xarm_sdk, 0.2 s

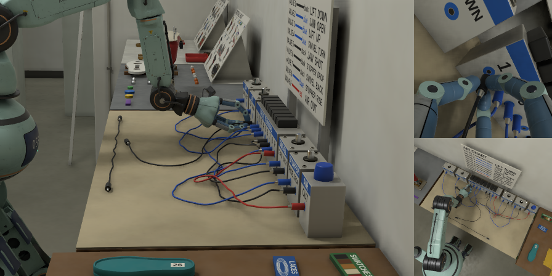R 643 173 832, 95 0 -32, 17 -86 48, 9, tips 0 -13 145, 11 6 145, -9 6 145. Base. Camera 401 -1763 1344, 7 96 -28, 100 -6 2
arm.set_servo_cartesian([642.7, 172.9, 831.8, 123.8, -54.8, 61.6])
arm.set_gripper_position(51)
arm.move_thumb(0.0, -12.7, 145.3)
arm.move_index(11.3, 5.8, 144.7)
arm.move_middle(-9.4, 6.4, 145.1)
base.move(0.0, 0.0, 0.0)

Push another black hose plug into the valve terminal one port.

arm.set_servo_cartesian([646.9, 172.1, 830.6, 124.2, -54.5, 61.5])
arm.set_gripper_position(0)
arm.move_thumb(0.0, 0.5, 138.2)
arm.move_index(-5.1, -3.3, 134.4)
arm.move_middle(7.4, -3.9, 134.0)
base.move(0.2, 0.0, 0.0)
